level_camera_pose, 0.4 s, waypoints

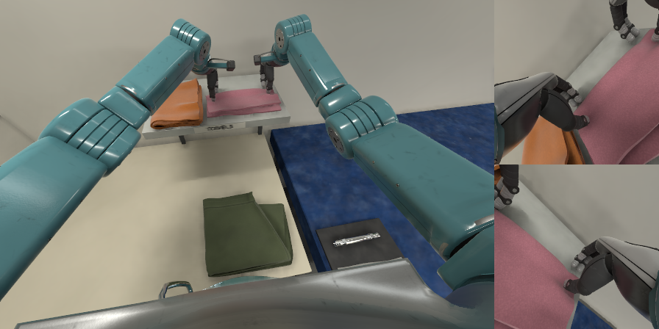R 70 329 618, -1 100 7, -21 -7 98, 30, tips 15 23 124, 21 68 125, 4 68 125. L -115 329 569, 0 100 7, 5 7 -100, 31, tips 14 -22 124, 21 -68 125, 4 -68 125. Base. Head -8 52. Camera 682, 0 79 61, 100 0 0
R517582404499600507479493598030t500500500i500500500m500500500 L471582392500600507505507400031t500500500i500500500m500500500 B500500500 E500500

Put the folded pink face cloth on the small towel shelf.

R517581406497599511479489597053t500486500i500509500m500509500 L471581394500599512505512401053t500514500i500491500m500491500
